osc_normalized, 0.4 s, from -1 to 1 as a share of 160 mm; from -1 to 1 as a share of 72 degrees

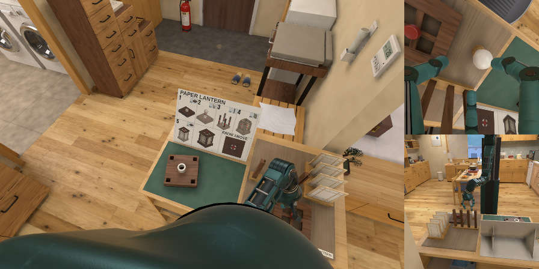R 410 -143 139, -6 13 -99, -3 99 13, 73, tips 0 -49 153, 37 21 153, -37 21 153. Base. Camera 95 28 946, 52 22 -83, 39 -92 0

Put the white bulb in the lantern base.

[-0.078, 0.164, -0.208, 0.030, -0.030, 0.118, 0.28, 0.000, 0.025, -0.001, -0.016, -0.010, -0.003, 0.017, -0.011, -0.002, 0.000, 0.000, 0.000]
